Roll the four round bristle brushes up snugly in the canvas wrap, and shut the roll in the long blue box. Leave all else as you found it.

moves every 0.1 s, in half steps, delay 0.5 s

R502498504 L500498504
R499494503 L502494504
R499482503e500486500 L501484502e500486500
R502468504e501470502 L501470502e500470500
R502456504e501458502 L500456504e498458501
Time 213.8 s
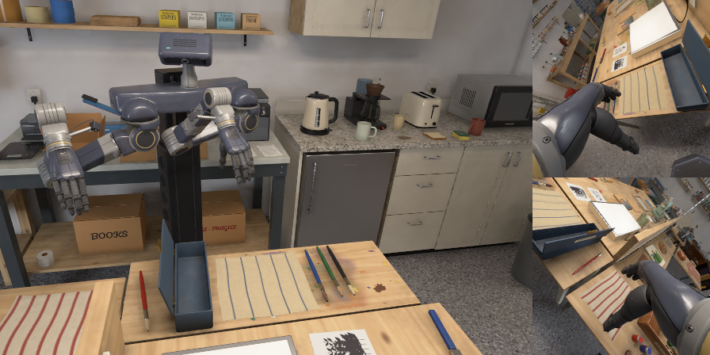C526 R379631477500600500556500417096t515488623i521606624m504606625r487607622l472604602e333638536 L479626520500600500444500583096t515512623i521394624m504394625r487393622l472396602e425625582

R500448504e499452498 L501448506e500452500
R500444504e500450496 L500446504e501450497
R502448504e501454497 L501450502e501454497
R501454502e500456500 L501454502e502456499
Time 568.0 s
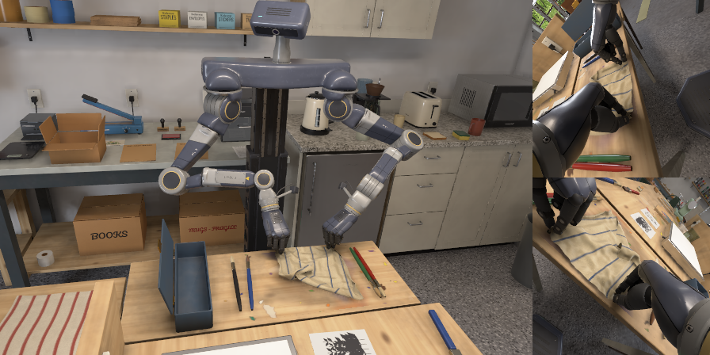C526 R520690507501600499539499408000t515537626i517552626m506543574r490540566l479539560e431645537 L564688513500600500590500544000t515461625i517447626m506455562r490457556l478458551e637620579

Rm500500497
Rm500500497r500500497l500500498
Rm500500497r500500497l500500498
Rm500500497l500500498
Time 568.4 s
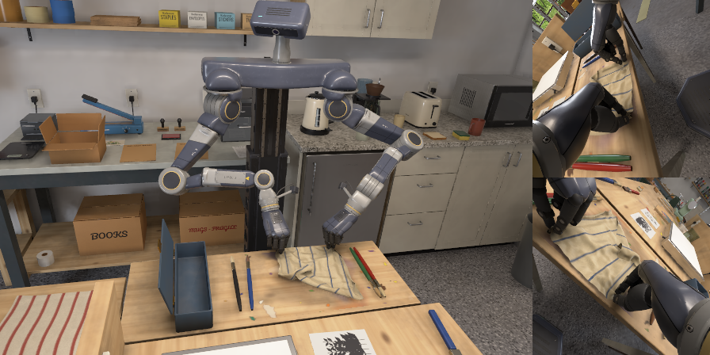C526 R520690507501600499539499408000t515537625i517550625m507543571r490540563l479539557e431645537 L564688513500600500590500544000t515461625i517447626m506455562r490457556l478458551e637620579

Rm500500497r500501498l500501498
R498498501m500500497
R494490497m500501498 L498490501
R487480493r499501499l500501499 L498482501
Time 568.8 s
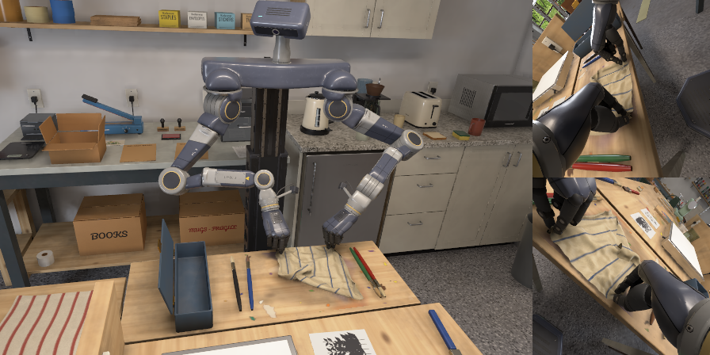C526 R520690507501600499539499408000t515537625i518550625m507544568r491540560l479539554e431645537 L564688513500600500590500544000t515461625i517447626m506455562r490457556l478458551e637620579

R485476490m500501499 L497478499
R485476490r499501499l500501499 L497476499
R485476490r500501499l500501499 L497476499
R486476491r500502499 L499480498
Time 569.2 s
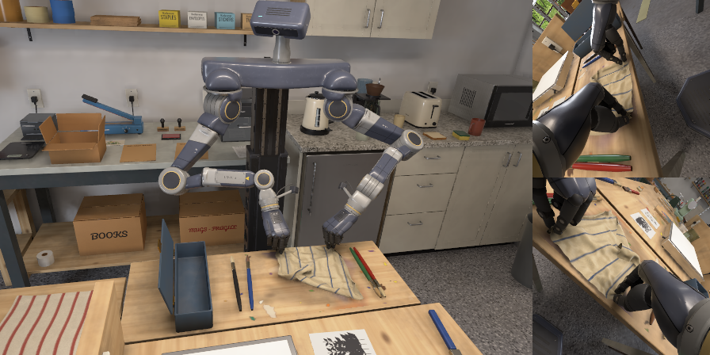C526 R520690507501600499539499408000t515537625i518550625m507544564r491541557l479540552e431645537 L564688513500600500590500544000t515461625i517447626m506455562r490457556l478458551e637620579

Rt502516495 L498488501
R497496499 L498494501
hold
R499498503
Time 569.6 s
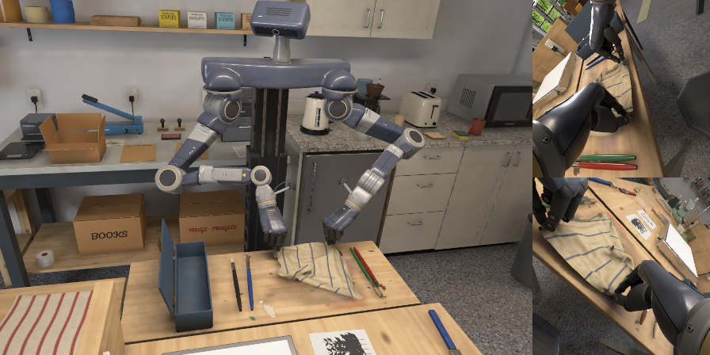C526 R517684504501600499539499408000t514537625i519550625m507545563r490542556l478541551e428642536 L564683513500600500590500544000t515461625i517447626m506455562r490457556l478458551e638617579

L499500503
R499492498 L500494500
R500470487 L500470487e505482484
R502446474 L502446474e506472472
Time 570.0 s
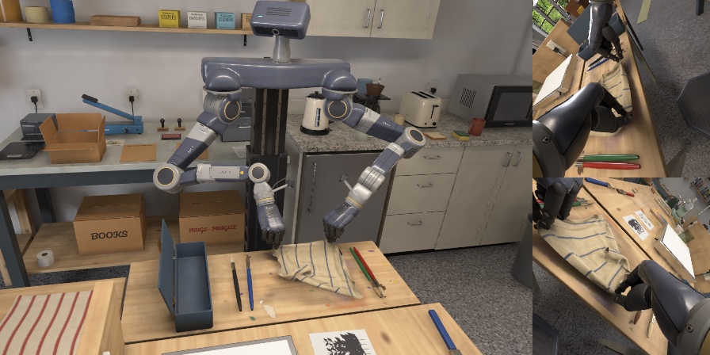C526 R516682503501600499539499408000t514538625i519551626m507545563r490543556l478542551e427642536 L564681512500600500590500544000t515461625i517447626m506455562r490457556l478458551e639617578

R502436470 L502436470e507470469
R502436470 L502434470e505470470
R502434470 L502434470e501472468
R504436469 L503436467e501470468
R505438466 L505438466501498502500e499472469
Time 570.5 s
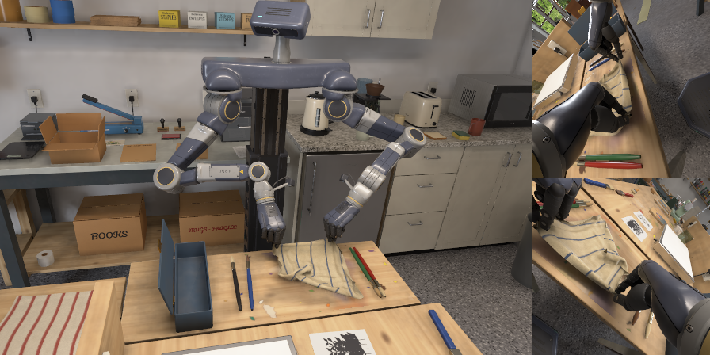C526 R516679502501600499539498408000t514538625i519551626m507545563r490543556l478542551e428641535 L564678511500600500590500544000t515461625i517447626m506455562r490457556l478458551e639615577

R503440462 L505438463501496502500e499468469
R504440460 L504440460500496500500
R505440459 L504442460499494498500
R504442457 L505444459500492500500
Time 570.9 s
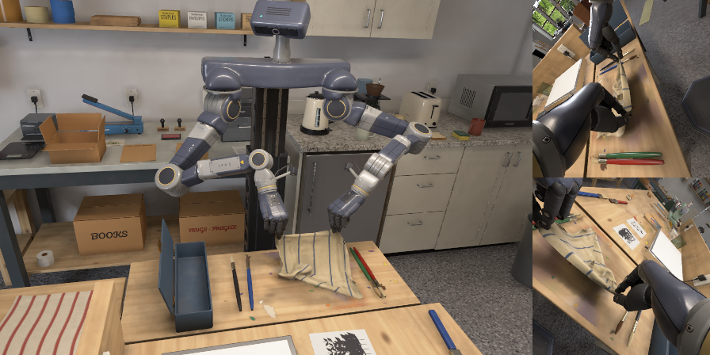C526 R517665494501600499539499408000t514538625i519551626m507545563r490543556l478542551e431639528 L565664504500600500590500543000t516461625i517447626m506455562r490457556l478458551e640609571

R506444456 L506446456500492500500
R506446456 L505446454500492500500e488470464
R505448454 L505446454500492500500e489464467
R505448454 L505446454498492501500
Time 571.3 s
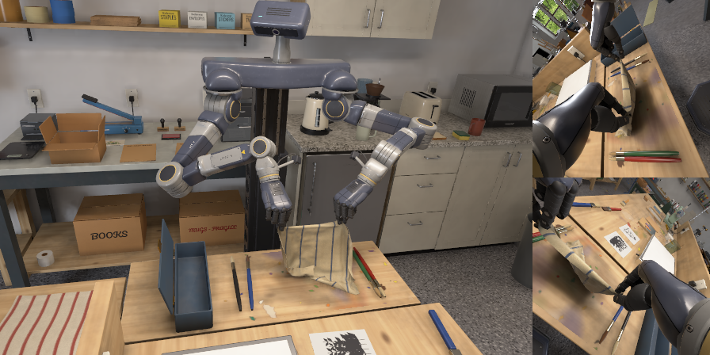C526 R518652486501600499539499408000t514538625i519551626m507545563r490543556l478542551e435633518 L566651495500600500589500545000t515461625i517447626m506455562r490457556l478458551e640602564

R507446453 L505446454497492499500
R507448453e515454472 L507448453499492498500
R505454454 L508454455500494500500
R505462454 L507462453500494500500
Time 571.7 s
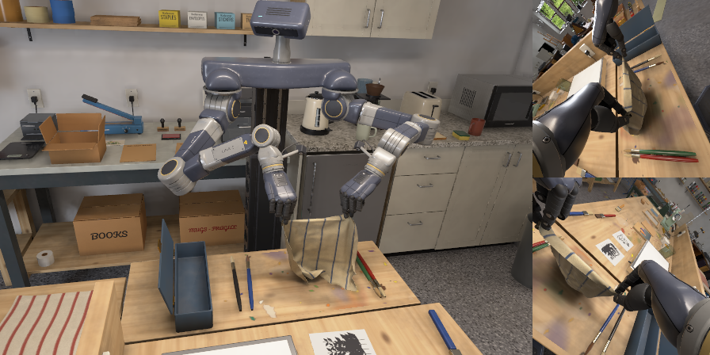C526 R520640476501600499539499408000t514538625i519551626m507545563r490543556l478542551e439625509 L567639485500600500586500551000t515461625i517447626m506455562r490457556l478458551e638595557

R508472455 L508472455
R508482455 L506482456e477486469
R505490459 L507492458e479492473
R506496461 L506498461e476498472
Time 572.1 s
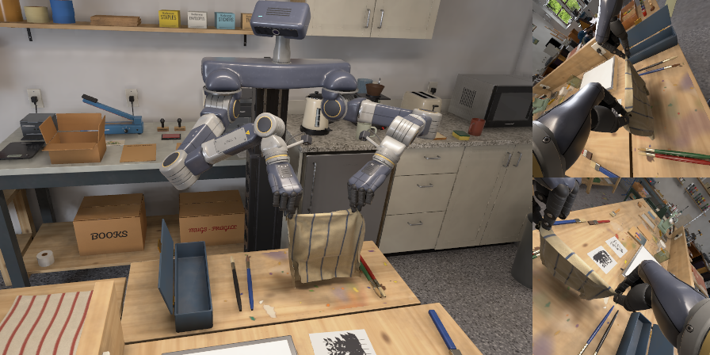C526 R521629465501600499539499408000t514538625i519551626m507545563r490543556l478542551e443616503 L569627474500600500583500556000t515461625i517447626m506455562r490457556l478458551e635589550

R505500466 L505500466e477498474
R503500480 L504500482e487502484
hold
L500498504498498501500
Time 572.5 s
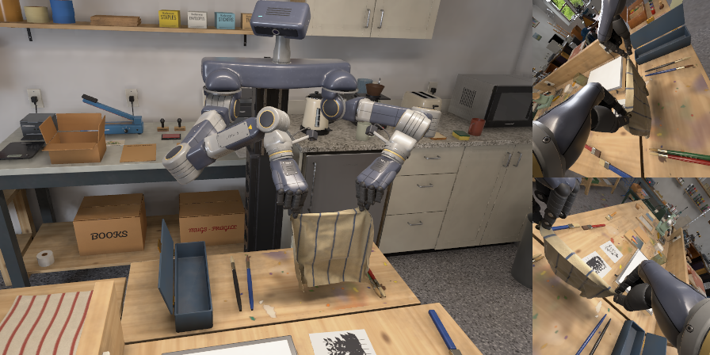C526 R523622455501600499539499408000t514538625i519551626m507545563r490543556l478542551e446610499 L571621464500600500582500558000t515461625i517447626m506455562r490457556l478458551e630585543

hold
hold
hold
hold
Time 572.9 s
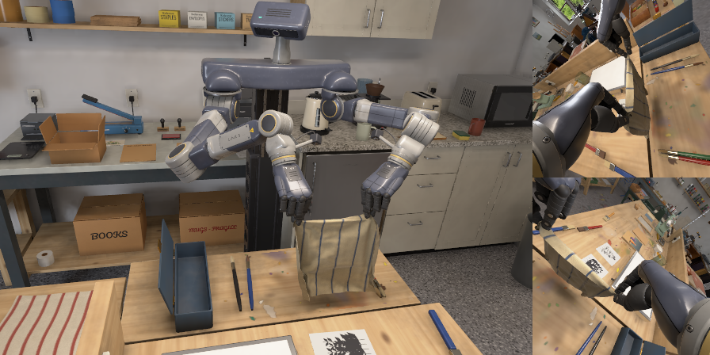C526 R524622447501600499539499408000t514538625i519551626m507545563r490543556l478542551e449607498 L572621456500600500582500558000t515461625i517447626m506455562r490457556l478458551e627584538

L496498502
L496498502
hold
hold
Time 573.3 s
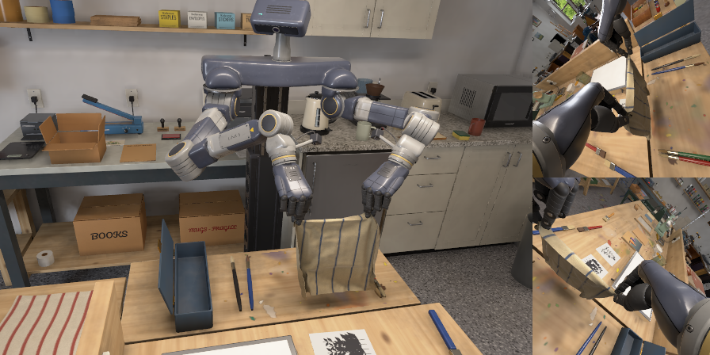C526 R524622447501600499539499408000t514538625i519551626m507545563r490543556l478542551e448608498 L572621457500600500581500559000t515461625i517447626m506455562r490457556l478458551e627585539

hold
hold
hold
L499498503
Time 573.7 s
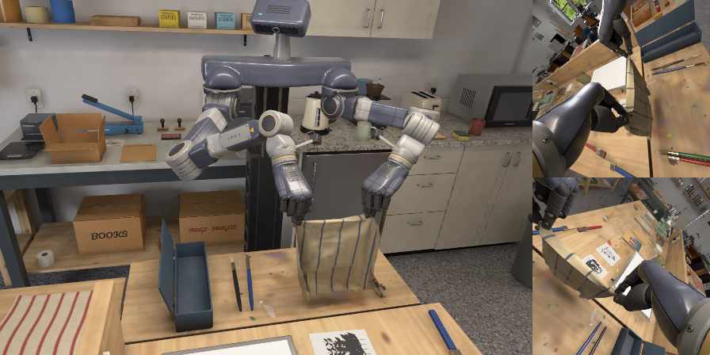C526 R524622447501600499539499408000t514538625i519551626m507545563r490543556l478542551e448608498 L572621456500600500581500559000t515461625i517447626m506455562r490457556l478458551e627585538

hold
hold
hold
hold
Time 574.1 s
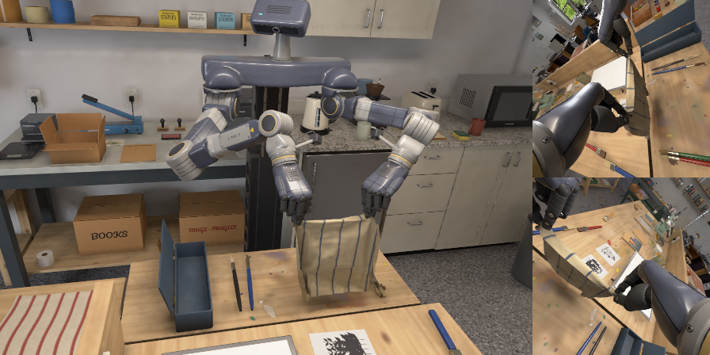C526 R524622447501600499539499408000t514538625i519551626m507545563r490543556l478542551e448608498 L572621456500600500581500559000t515461625i517447626m506455562r490457556l478458551e627585538

hold
hold
hold
hold
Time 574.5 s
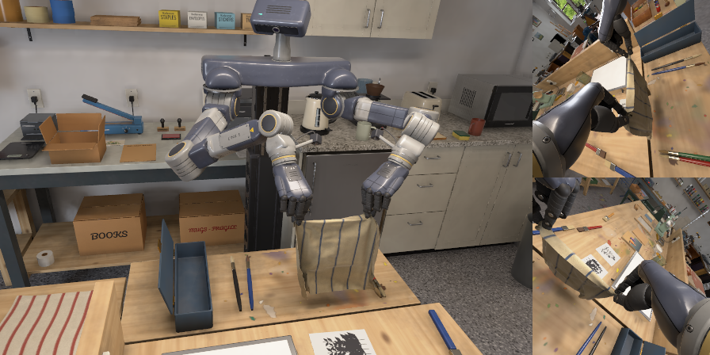C526 R524622447501600499539499408000t514538625i519551626m507545563r490543556l478542551e448608498 L572621456500600500581500559000t515461625i517447626m506455562r490457556l478458551e627585538

hold
hold
hold
hold
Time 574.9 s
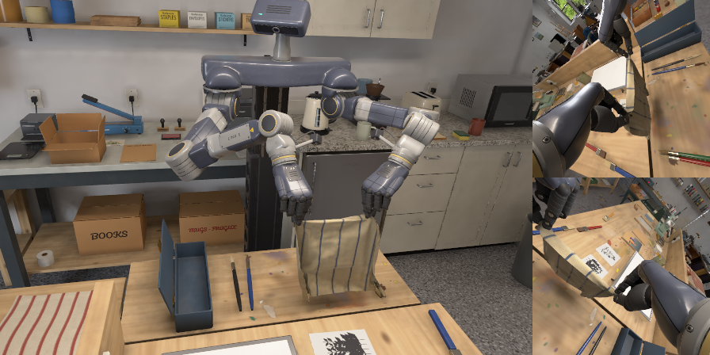C526 R524622447501600499539499408000t514538625i519551626m507545563r490543556l478542551e448608498 L572621456500600500581500559000t515461625i517447626m506455562r490457556l478458551e627585538

hold
hold
hold
hold
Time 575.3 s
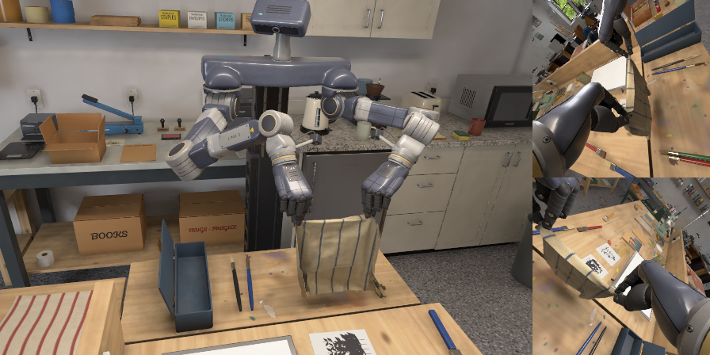C526 R524622447501600499539499408000t514538625i519551626m507545563r490543556l478542551e448608498 L572621456500600500581500559000t515461625i517447626m506455562r490457556l478458551e627585538

hold
hold
hold
hold
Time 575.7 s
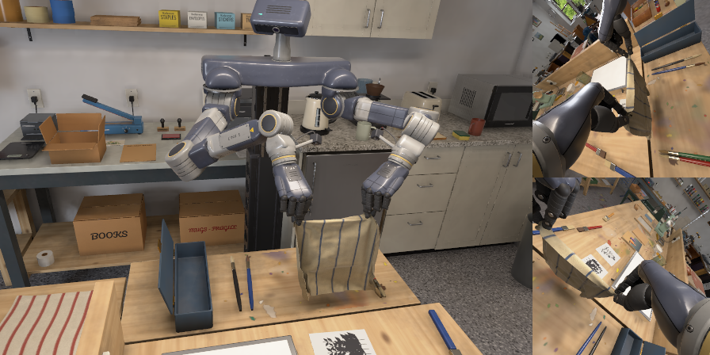C526 R524622447501600499539499408000t514538625i519551626m507545563r490543556l478542551e448608498 L572621456500600500581500559000t515461625i517447626m506455562r490457556l478458551e627585538

hold
hold
hold
R503508492 L503510489
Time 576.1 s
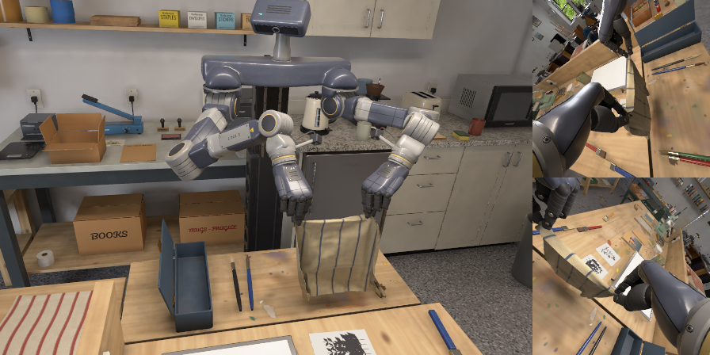C526 R524622447501600499539499408000t514538625i519551626m507545563r490543556l478542551e448608498 L572621456500600500581500559000t515461625i517447626m506455562r490457556l478458551e627585538

R505520479 L506522477
R506526477 L506528472
R504530482 L506530477
R502536499 L501536497
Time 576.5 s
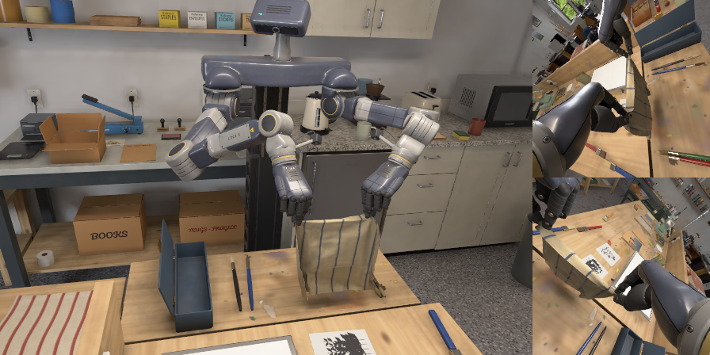C526 R524622447501600499539499408000t514538625i519551626m507545563r490543556l478542551e448608498 L572621456500600500581500559000t515461625i517447626m506455562r490457556l478458551e627585538

R497540520 L497540520
R493542533 L494544532e516520518
R491544539e481532519 L493544538
R492548545 L490546546
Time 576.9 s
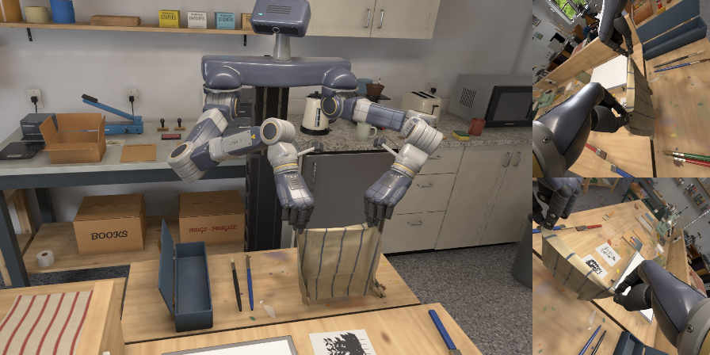C526 R525627443501600499539499408000t514538625i519551626m507545563r490543556l478542551e450609498 L573626451500600500581500558000t515461625i517447626m506455562r490457556l478458551e624587536

R490550550 L489550551
R489552556 L489554556
R487550557 L490550557
R488552558 L490550557
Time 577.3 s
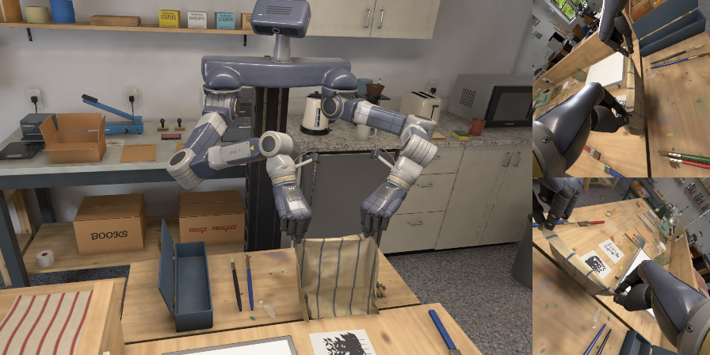C526 R525636447501600499539498408000t514538625i519551626m507545563r490543556l478542551e448615501 L573635455500600500581500559000t515461625i517447626m506455562r490457556l478458551e626591538

R488552558e482536539 L488550558
R489552556e482532539 L488550558502502499500
R488550554 L489550556502504499500
R489550556501500502500 L489550556500506500500e508524532
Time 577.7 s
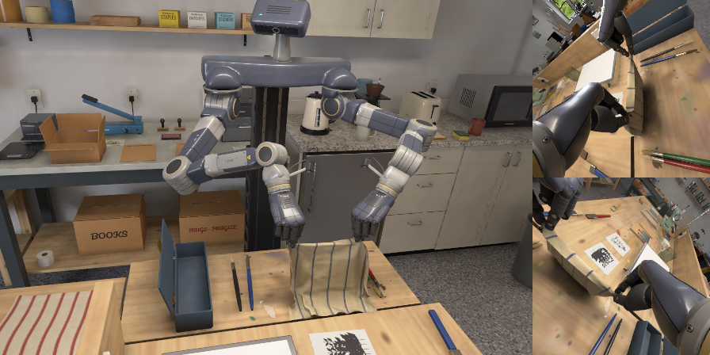C526 R522649459501600499539498408000t514538625i519551626m507545563r490543556l478542551e442627510 L570648467500600500581500559000t515461625i517447626m506455562r490457556l478458551e632599547

R489548556 L489548556500508500500e508522532
R488546554 L490546555500512500500e504524529
R489546553 L489546553500514500500
R489544553 L489544553500516500500
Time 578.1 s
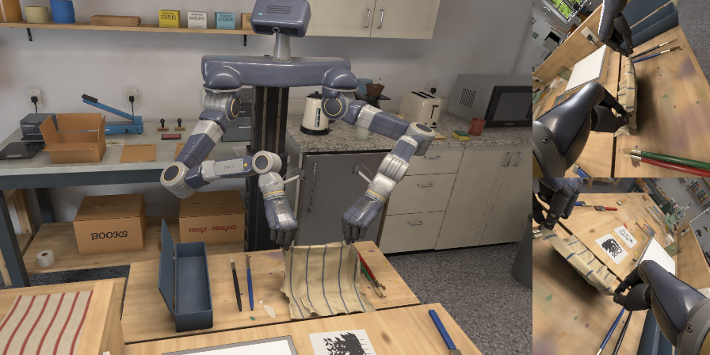C526 R520659470501600499539498408000t514538625i519551626m507545563r490543556l478542551e439633517 L568658478500600500582500558000t515461625i517447626m506455562r490457556l478458551e635604554

R489544553e483518550 L489544551500516500500
R490542550e480512544 L489542551500516500500
R490542550e479506538 L490542550502516499500
R490538546e480502531 L490538546502514499500
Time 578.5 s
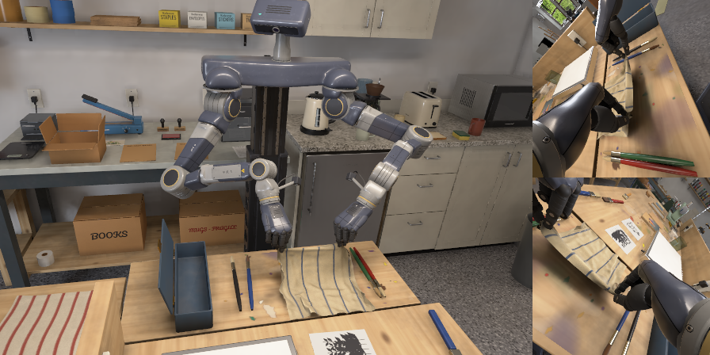C526 R518669481500600499538499408000t514538625i519551626m507545563r490543556l478542551e436641528 L566669490500600500586500552000t515461625i517447626m506455562r490457556l478458551e636609561

R490534541e481498524 L492532540500510500500
R492528536 L494526535
R493522531 L493522531
R493520526 L494520528
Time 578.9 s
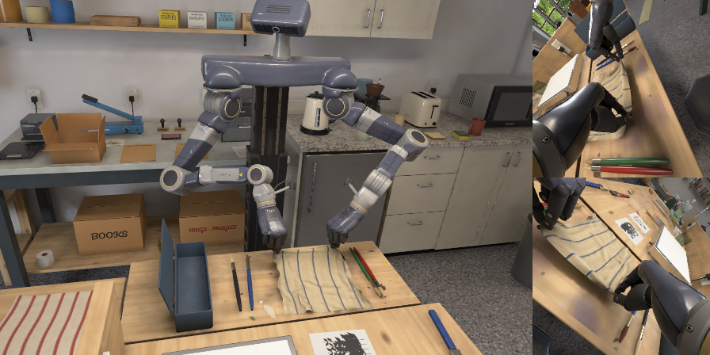C526 R516679492501600499539499408000t514538625i519551626m507545563r490543556l478542551e432645539 L564678501500600500591500541000t515461625i517447626m506455562r490457556l478458551e636615568

R494518523 L494516523
R497510515 L496510514
hold
L501500502
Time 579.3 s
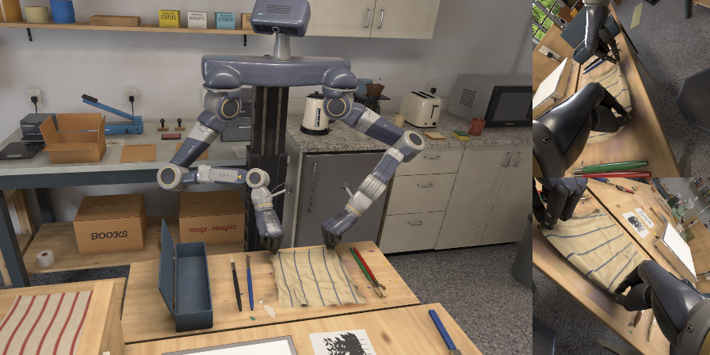C526 R514687502500600499539499408000t514538625i519551626m507545563r490543556l478542551e427645545 L562686510500600500593500536000t515461625i517447626m506455562r490457556l478458551e636619574

hold
hold
L499498503
R502484487 L502482487
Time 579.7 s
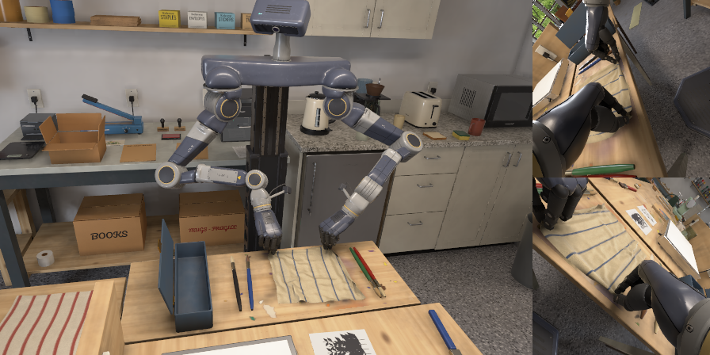C526 R514689505500600499539499408000t514538625i519551626m507545563r490543556l478542551e426644546 L561688513500600500593500536000t515461625i517447626m506455562r490457556l478458551e636620576

R507454458 L508452460e506476465
R513434439 L511432440e505466450
R515430433 L513426434e502466449
R512430433e533492442 L514426436e499466451
R510428434e525476428 L512426437e496464450
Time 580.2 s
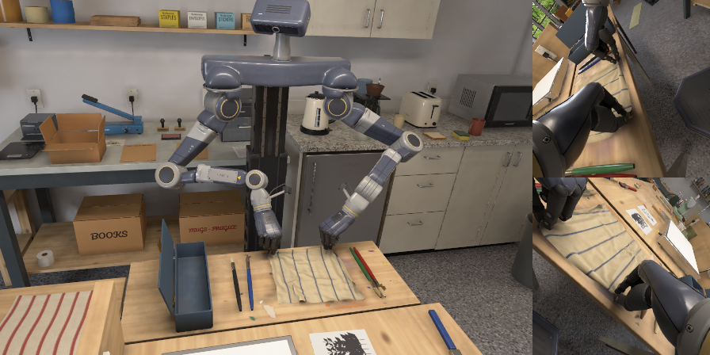C526 R514689504500600499539499408000t514538625i519551626m507545563r490543556l478542551e426644546 L562688512500600500593500536000t515461625i517447626m506455562r490457556l478458551e636620576

R512428433e523466424 L512426437e494464449
R513430434e523460424 L512426437e490464451
R514430436e521454428 L512428437e487464450
R512432437e520452435 L512432437e486464451
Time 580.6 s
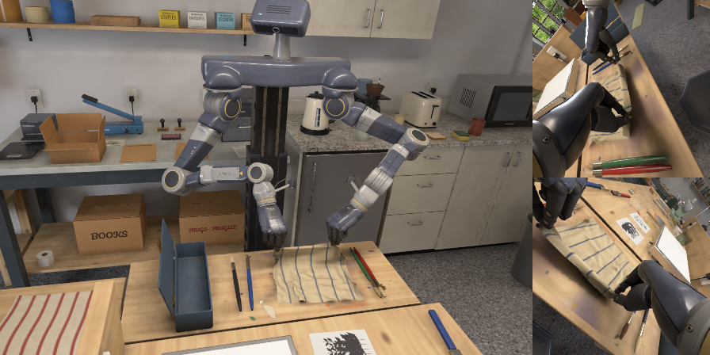C526 R517673489500600500539500408000t514538625i519551626m507545563r490543556l478542551e435646537 L565672498500600500593500536000t515461625i517447626m506455562r490457556l478458551e637612565

R510436438e519452442 L511434440e481466451
R510438438e520452449 L511434440e478466453
R511438440e522450452 L511434440e474464450
R511438440e522450457 L511434440e469462451
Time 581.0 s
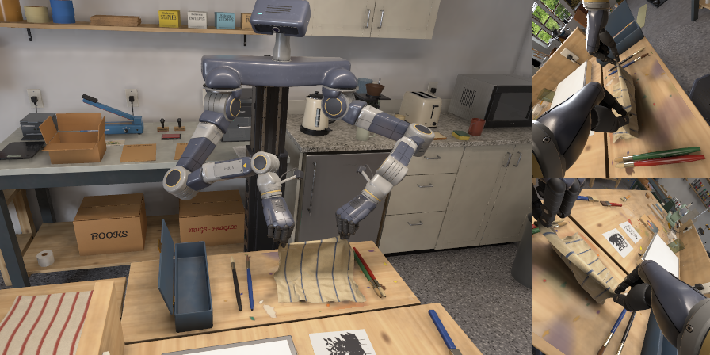C526 R520660476500600499539499408000t514538625i519551626m507545563r490543556l478542551e439640524 L567658485500600500593500536000t515461625i517447626m506455562r490457556l478458551e636606557

R511438440e524450460 L511436440e465462451
R511438440e526450464 L512436442e460462451
R509450441e525456471 L510448443e457468453
R510472445e523466479 L510470445
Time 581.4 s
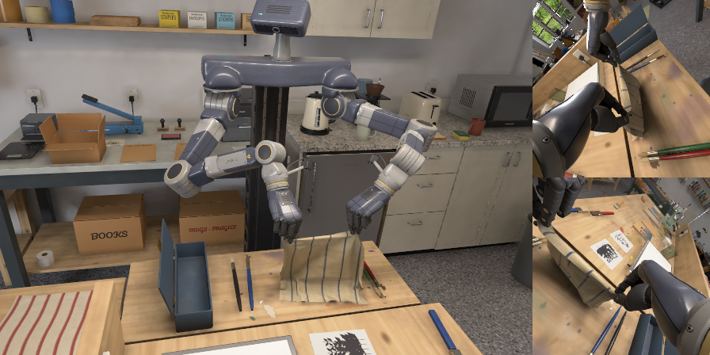C526 R522646462500600499539499408000t514538625i519550626m507545563r490543556l478542551e443629511 L570643471500600500593500536000t515461625i517447626m506455562r490457556l478458551e632598547

R507496458 L507494458
R503516476 L504516478
R497532499 L500532500
R496540522 L497540520
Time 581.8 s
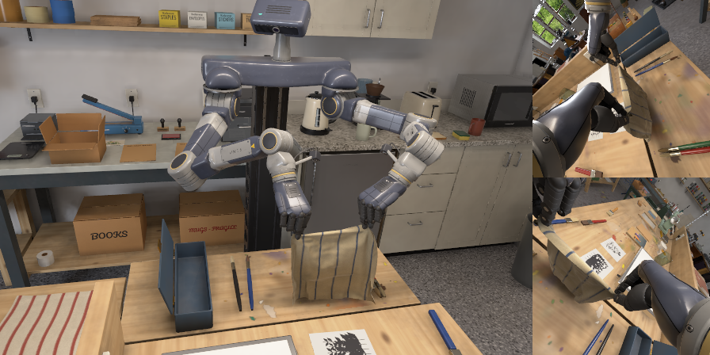C526 R525632447500600499539499408000t514538625i519550626m507545563r490543556l478542551e450615501 L573629456500600500593500536000t515461625i517447626m506455562r490457556l478458551e623588534

R494542535497500499500 L495544537
R491548543 L490548546e528526528
R489550549 L489552553
R489552553 L490554557
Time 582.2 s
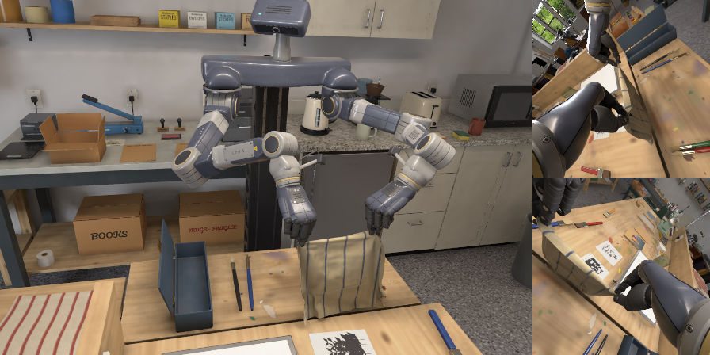C526 R526634440500600500539500408000t514538625i519550626m507545563r490543556l478542551e453613499 L574630449500600500593500536000t515461625i517447626m506455562r490457556l478458551e618588530

R488552554e480538535 L488554558
R489552556e479536538 L488554558
R489550556e483538541 L489554560
R489552556e484540542 L489554560
